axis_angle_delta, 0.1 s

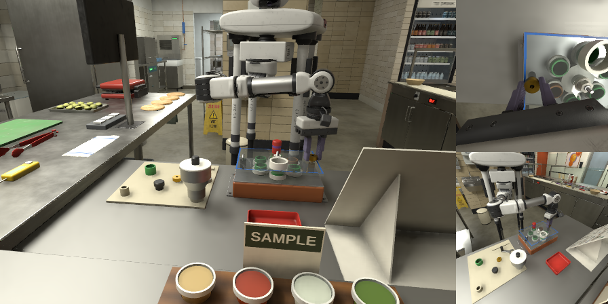R 615 282 106, 0 0 -100, 53 -85 0, 28. Base. Camera 1449 338 418, -87 -35 -36, -38 93 1

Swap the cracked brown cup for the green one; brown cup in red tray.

position: -0.1 0.0 0.0; rotation: -0.01 0.03 1.00 18.0; gripper: 4.0
base: 0.0 0.0 0.0
